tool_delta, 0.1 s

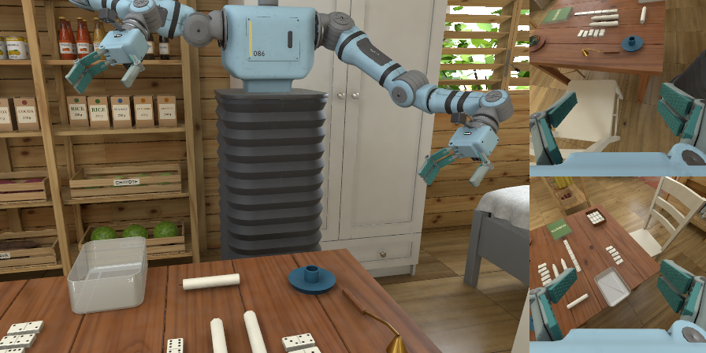R -332 31 803, -25 65 -72, -93 4 36, 120. L 404 244 839, -61 68 -41, -40 17 90, 120. Camera 438, 0 27 96, 100 0 0

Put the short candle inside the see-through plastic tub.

R484501514 L484504515500500500500
